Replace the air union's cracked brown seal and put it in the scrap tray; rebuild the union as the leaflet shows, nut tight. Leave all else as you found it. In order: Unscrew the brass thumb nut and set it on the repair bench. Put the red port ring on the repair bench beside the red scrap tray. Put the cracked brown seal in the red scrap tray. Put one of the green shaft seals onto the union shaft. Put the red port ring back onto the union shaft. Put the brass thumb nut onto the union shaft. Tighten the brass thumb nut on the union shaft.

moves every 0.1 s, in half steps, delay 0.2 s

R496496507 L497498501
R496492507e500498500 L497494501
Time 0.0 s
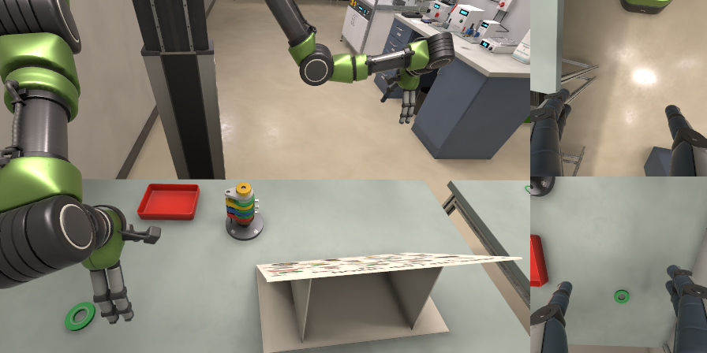C544 R440612302500600500517500402126t500425646i512574647m488574647e412526360 L622612458500600500483500599126t500575645i512426647m488426647e541573454

R496480505e499486502 L497482501e503482499
R496464505e500468500 L497464501e503466499
R496446505e504432495 L497446503e503454499
R496436507e505412491 L497436503e503446499
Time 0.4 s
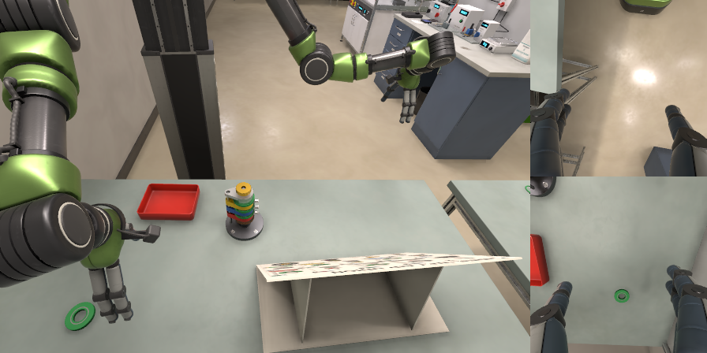C544 R440609302499600500517500402126t500425646i512574647m488574647e412523359 L622610458500600500483500599126t500575645i512426647m488426647e542571454

R496434507e504414493 L497436503e503444499
R496440507e501434496 L497442501e503444499
R496446507e499452502 L497446501e503446499
R496446505e499456502 L497446501e503446499
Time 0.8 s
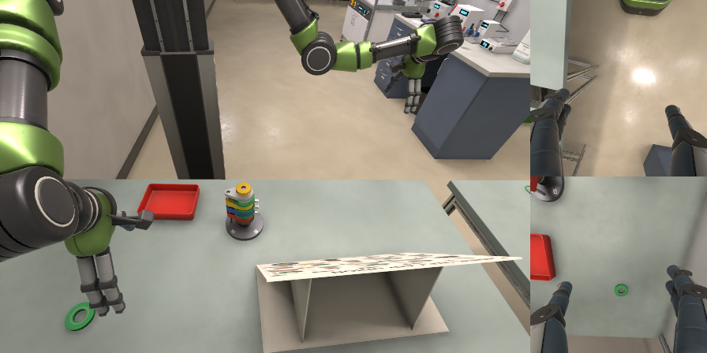C544 R440599302499600500517500402126t500425646i512574647m488574647e412509358 L622600459500600500483500599126t500575645i512426647m488426647e542562454

R496446505e499454502 L497446501e503446499
R496446505e499456502 L497446501e503446499
R496452505e498474506 L497452501e501446498
R496464505e493508515 L497464503e498452499
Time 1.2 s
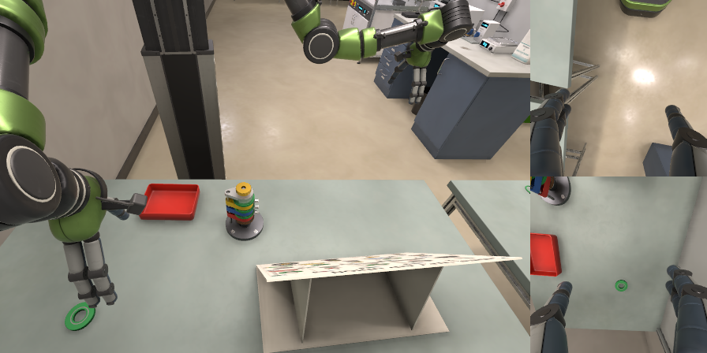C544 R440591302499600500517500402126t500425646i512574647m488574647e412500358 L622591458500600500483500599126t500575645i512426647m488426647e542554454

hold
hold
R494496506 L497498501
hold
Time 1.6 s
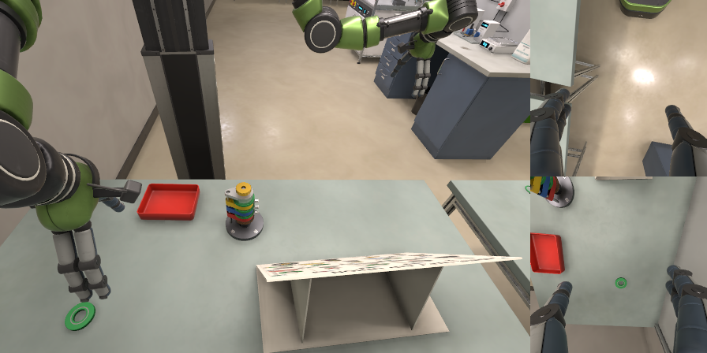C544 R440587302500600500517500402126t500425646i512574647m488574647e412501360 L622587459500600500483500599126t500575645i512426647m488426647e541548454

hold
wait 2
R498498506499496497500
R508504503495484496500
R518510502490468492500e512532515
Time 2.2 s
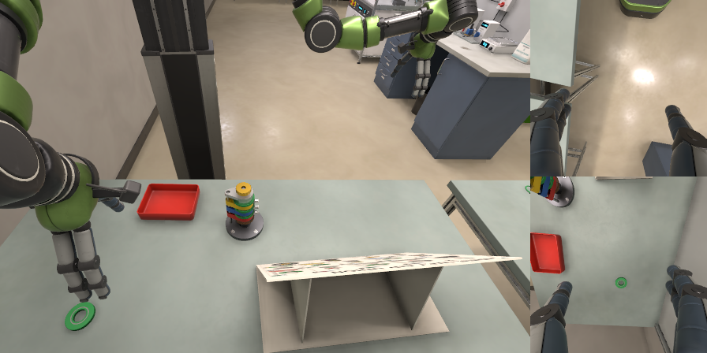C544 R440587302499600500518501402126t500425646i512574647m488574647e412501360 L623587458500600500483500599126t500575645i512426647m488426647e542548454

R531516502487448489500e517550525
R540520505486432487500e518560534
R545522511486422487500e520566541
R542518519489418488500e519564544
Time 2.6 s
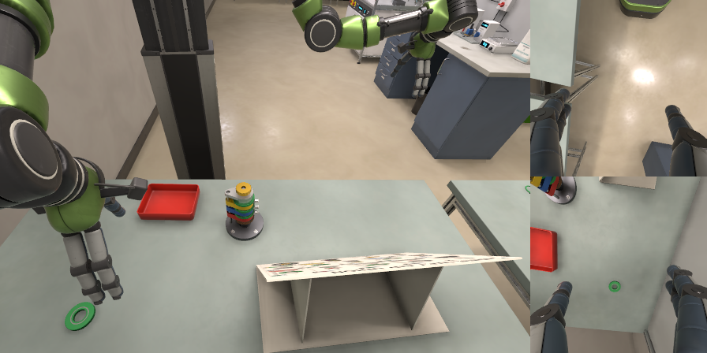C544 R444589301504600496537494407126t500425646i512574647m488574647e414508363 L623587458500600500483500599126t500575645i512426647m488426647e541548454

R536514525492420493500e516560546
R526510528493428496500e515554537
R519508525496444499500
R508504520498464499500
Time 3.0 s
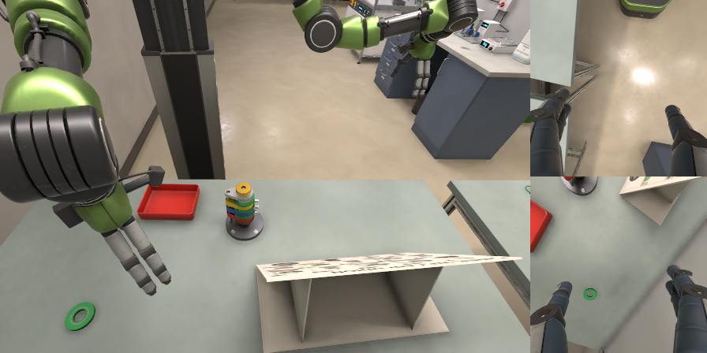C544 R451592303513599494570486430126t500425646i512574647m488574647e416516369 L623587459500600500483500599126t500575645i512426647m488426647e541548454

hold
hold
hold
hold
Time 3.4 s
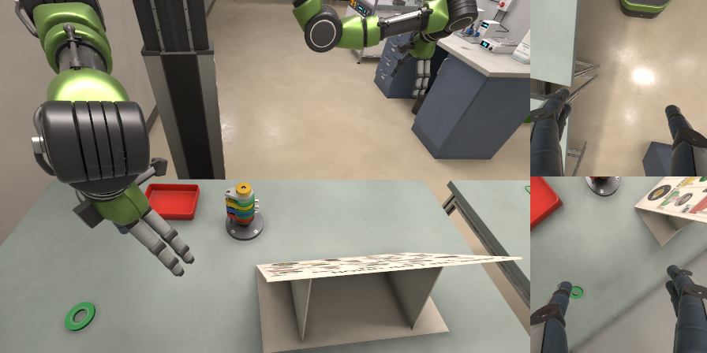C544 R454593306515599496585485450126t500425646i512574647m488574647e417522373 L623587459500600500483500599126t500575645i512426647m488426647e541548454

hold
L482508490503510497500t500499500i500501500m500501500
L466518476508522496500t500497500i500503500m500503500
L442530459513536494500t500494502i500504502m500504502
L424532449517546493500t500497500i500503500m500503500
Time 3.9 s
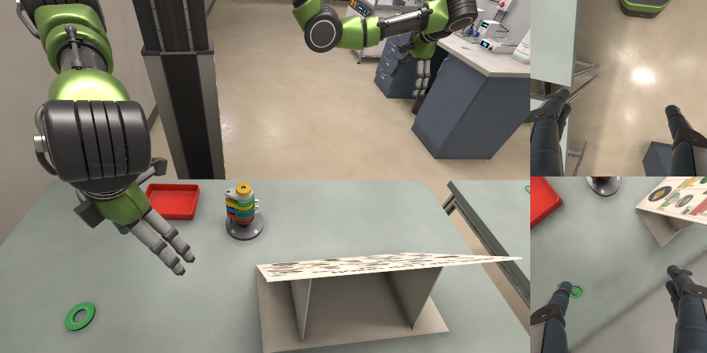C544 R454593306515599496585485450126t500425646i512574647m488574647e417522373 L622588458501600501486499599126t500574646i512427647m488427647e538550453

L406534447519552494500t500495502i500504501m500504501
L390534450521556494500t500488503i500510502m500510502
L376534456522558497500t500498499i500501499m500501499
L364534460525558500500t500494501i500504501m500504501
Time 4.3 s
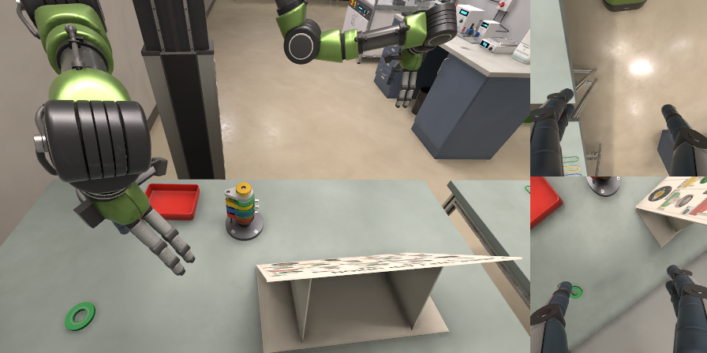C544 R454593305515599496585485450126t500425646i512574647m488574647e417522373 L609594450506599510511490599120t500569647i512432648m488432648e520560451

L355530466524558504500t500505497i500498498m500498498
L354528470523556508500t500500499i500501500m500501500
L356528470520554511500t500489501i500509501m500509501
L358528469519554513500t500498499i500502499m500502499
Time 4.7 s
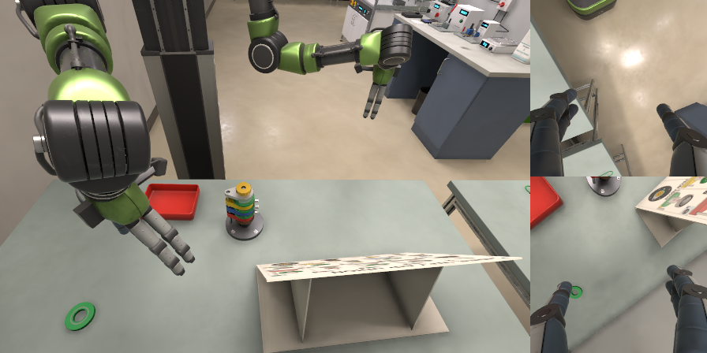C544 R454593306515599496585485450126t500425646i512574647m488574647e417522373 L587599443511597521543477587113t500565647i512435648m488435648e495566457

L359526467516554514500t500500499i500501499m500501499
R499498502498498499500t500501500 L357522466514554515500t500501499i500498499m500498499
R502500501496490499500t500504501i500497501m500497501 L355520468511558518500t500487501i500509501m500509501
R509504499492476497500t500503500i500497500m500497500 L354518470508560520500t500497499i500503499m500503499
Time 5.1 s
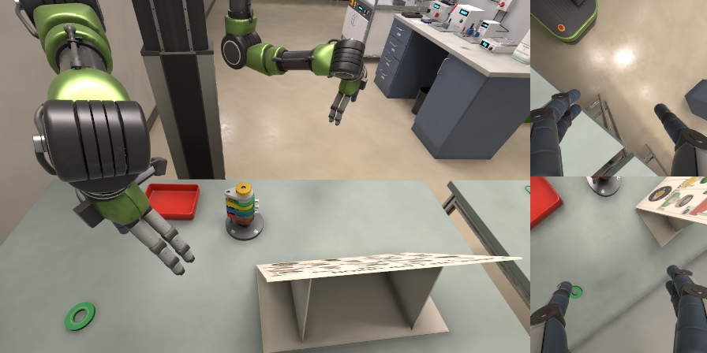C544 R454593306515599496585485450126t500425646i512574647m488574647e417522373 L564604438512595528569471566106t500562646i512439647m488439647e478566469

R515506499489458496500t500505502i500495502m500495502 L352520471506564521500i500502499m500502499
R521508501487442496500t500514504i500489503m500489503 L351520473504568520500t500499500i500501500m500501500
R525510506486432497500t500503499i500497499m500497499 L355516474502574520500t500500499i500502500m500502500
R525510513487428502500i500500498m500500498 L358512475501576522500t500495500i500504500m500504500
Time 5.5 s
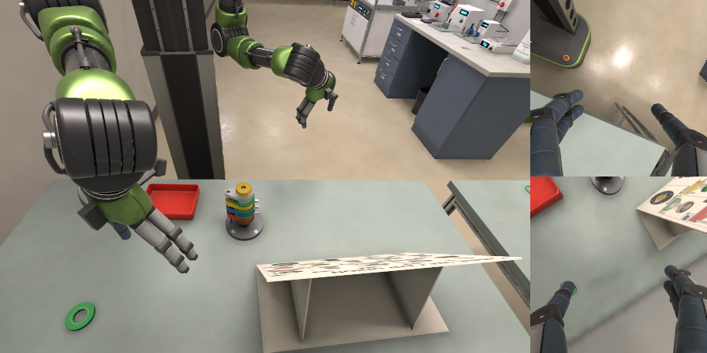C544 R456594305517598494592482465122t500430647i512570648m488570648e418525376 L539607433513595529590476536097t500557646i512443647m488443647e472562487

R523508520487428506500t500497497i500502498m500502498 L365510480499580521500t500500499i500502500m500502500
R519508530490430509500t500502499i500498499m500498499 L370508484499580523500t500494500i500504500m500504500
R516506541494434513500t500504500m500496500 L375508487499582523500t500487500i500509500m500509500
R515504556497436516500t500508500i500493500m500493500 L379508491497584522500t500498500i500500499m500500499
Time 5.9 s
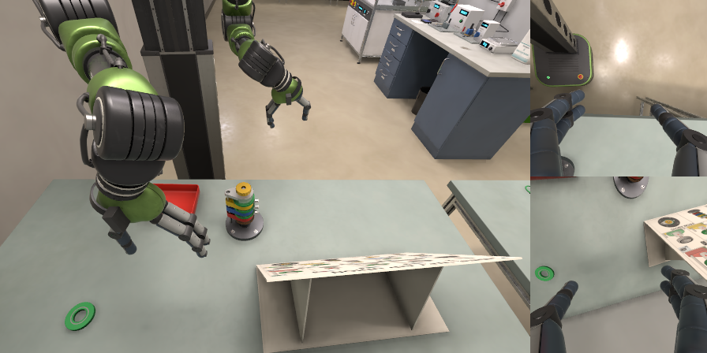C544 R460596307519598495598482505116t500434646i512566647m488566647e419532383 L517609429516596524599486493091t500554645i512446647m488446647e483557504

R514504572499434516500t500504500i500491500m500491500 L382506494497584520500i500501500m500501500
R513506591502430518500t500507500 L384504494495584520500t500504500i500501500m500501500
R510506607506426515500t500510500i500489500m500489500 L384506499495584520500
R506508618507424511500t500507500i500497500m500497500 L384508501494584519500t500498500i500504500m500504500
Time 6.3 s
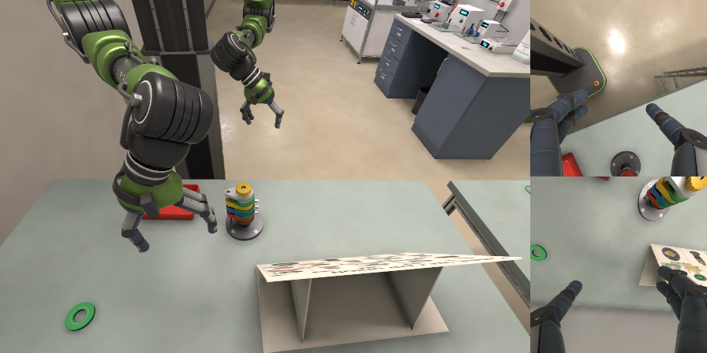C544 R463597316511599499590490542100t500441646i512558647m488557647e418541393 L497610428515598516585495448083t500550645i512449647m488449647e505552509

R502514630504426508500t500501500i500498500m500499500 L380510506493584521500t500494500
R498520637498430506500t500506500i500493500m500493500 L379512508493582521500t500497500i500503500m500503500
R490520636494440504500t500511500i500489500m500489500 L381512515493580521500t500495500i500504500m500504500
R480516628492452504500i500489500m500489500 L390510520494574519500t500492500i500507500m500507500
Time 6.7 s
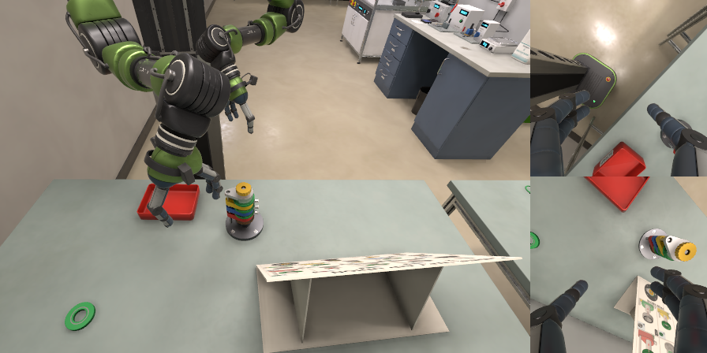C544 R465599335504600505565494576088t500447646i512552647m488552647e412553409 L479611428511599506551500414076t500547645i512453647m488453647e525550499

R475510604492466504500t500511500i500489500m500489500 L408506522495560515500t500498500i500501500m500501500
R478506577493476502500t500508499i500493499m500493499 L430504521497544514500t500502500
R485504544t500502500i500498500m500498500 L456502512499526510500
Rt500507499i500494499m500494499 L477502507t500503500
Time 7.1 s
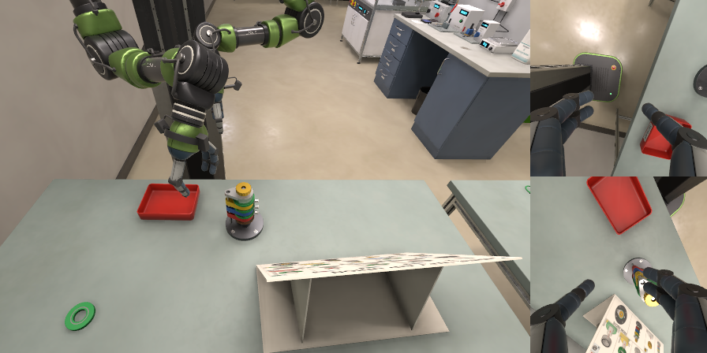C544 R463602355500600501542499591061t500461646i512539647m488539647e402561424 L463613430503600500514500401067t500542646i512457647m488457647e535549485

R496500507500498500500t500501500i500499500m500499500
L495500503500502500500
Rt500498500
Rt500498500
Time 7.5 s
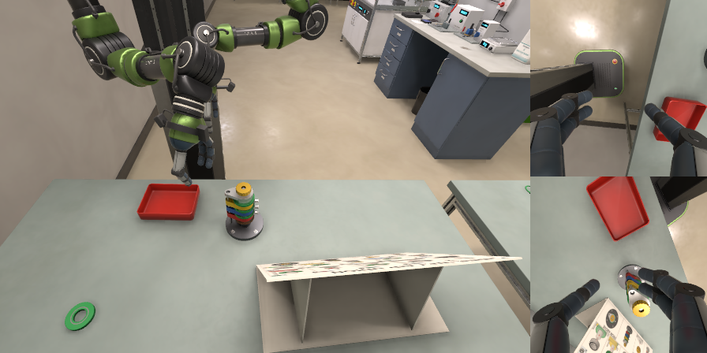C544 R462602359500600499538500592052t500465645i512535646m488535646e400562426 L459613431500600500505500400072t500545646i512456647m488456647e535549484

R497498503
hold
hold
R496498505 L495498503
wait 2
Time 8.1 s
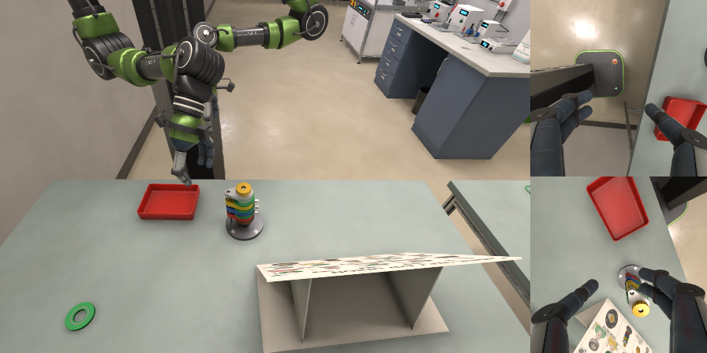C544 R462602359500600500538500592055t500463645i512535646m488536646e400562426 L459613431500600500505500400072t500545646i512456647m488456647e535549484

hold
hold
B501507503
B501521508
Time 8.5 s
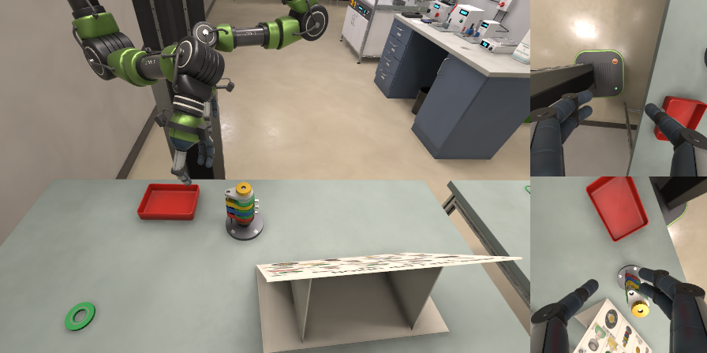C544 R462602359500600500538500592055t500463645i512535646m488536646e400562426 L458613432500600500505500400072t500545646i512456647m488456647e535550483

B502534513
B502541516
R515498505 B503541517
B502534514
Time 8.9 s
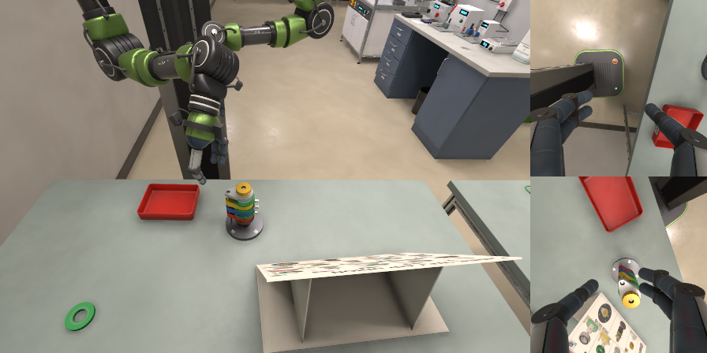C544 R477602362501600500535500594055t500463645i512535646m488536646e414562426 L471613434501600500508500400072t500545646i512456647m488456647e548549489

B501520508
hold
hold
hold
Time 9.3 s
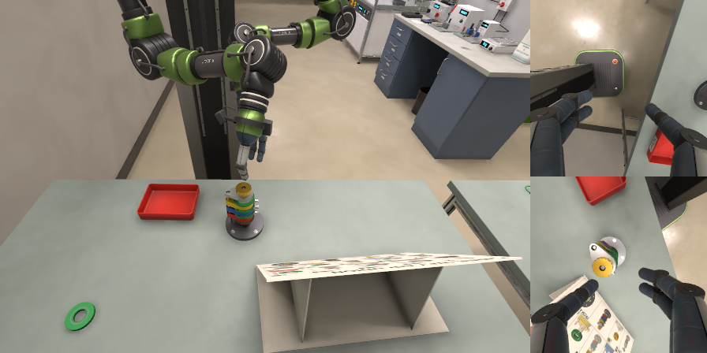C544 R493602365499600499532501595055t500463645i512535646m488536646e424563428 L485613437499600500511500401072t500545646i512456647m488456647e556550492

hold
hold
hold
hold
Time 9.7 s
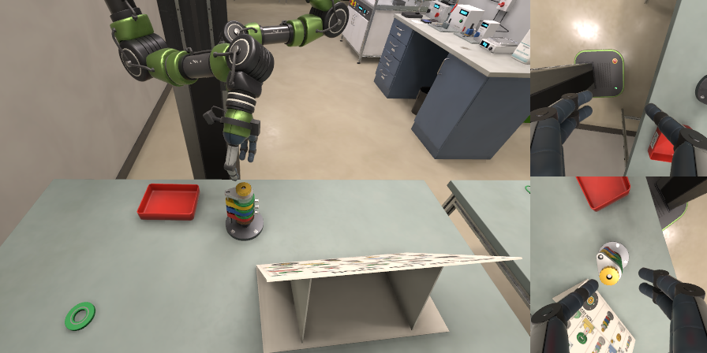C544 R489602364501600500533500595055t500463645i512535646m488536646e424562427 L481613436501600500511500401072t500545646i512456647m488456647e556550493

hold
hold
hold
hold
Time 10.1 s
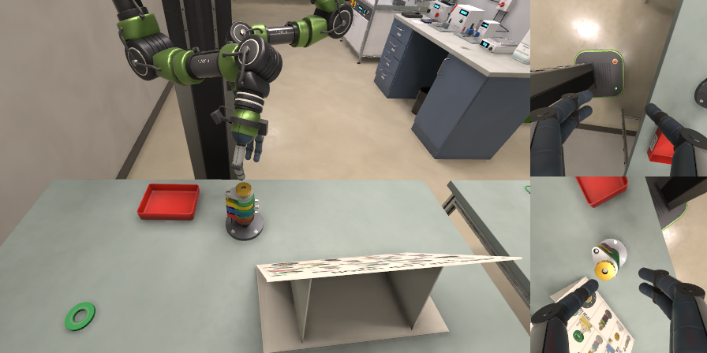C544 R491602365500600500533500595055t500463645i512535646m488536646e425562427 L483613437500600500511500401072t500545646i512456647m488456647e556550493

hold
hold
R500502500500510500500
R498506495500520500500t500501500
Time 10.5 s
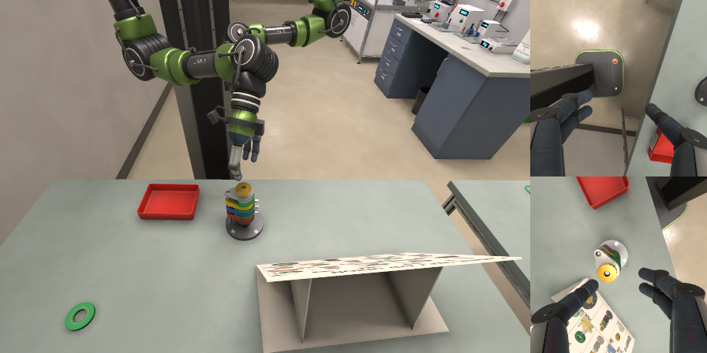C544 R490602365500600500533500595055t500463645i512535646m488536646e424562427 L483613436500600500511500401072t500545646i512456647m488456647e556550493

R494512489500534500500t500504500i500497500m500497500
R493516484500546500500t500502500i500498500m500498500
R495520481500556500500t500504500i500497500m500497500
R498522480500562500500t500501500i500499500m500499500
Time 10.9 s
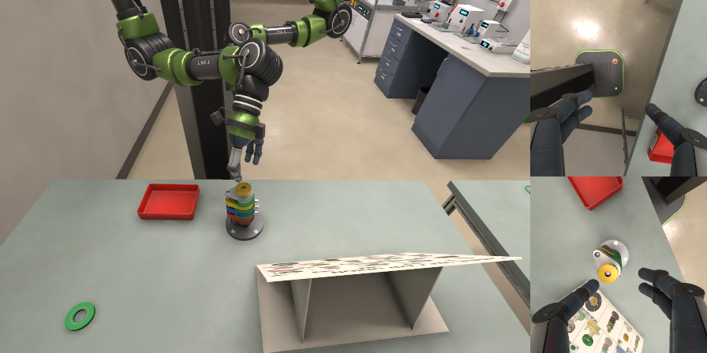C544 R490604363500600500547500588051t500466645i512534646m488534647e427561425 L483613437500600500511500401072t500545646i512456647m488456647e556550493

R499524480500562500500t500499500
R499526482500560500500t500501500
R499530487500550500500t500501500i500499500m500499500
R497536492500540500500t500501500
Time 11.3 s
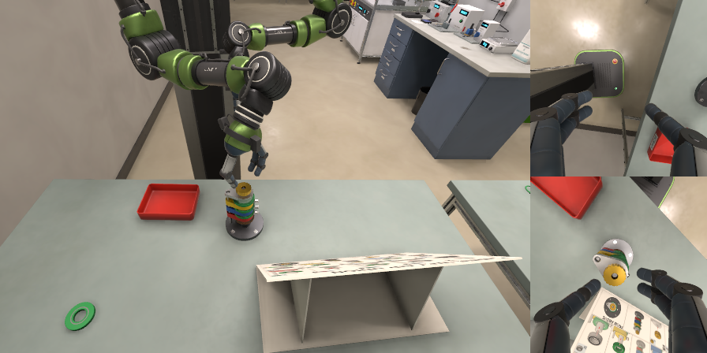C544 R490608359500600500575500566050t500466645i512533646m488533647e432559420 L483613436500600500511500401072t500545646i512456647m488456647e556550493

R496538498500530500500t500504500i500497500m500497500
R495536502500524500500i500496500m500496500
R497524503t500512500i500488500m500488500
R497512501500508500500t500512500i500488500m500488500
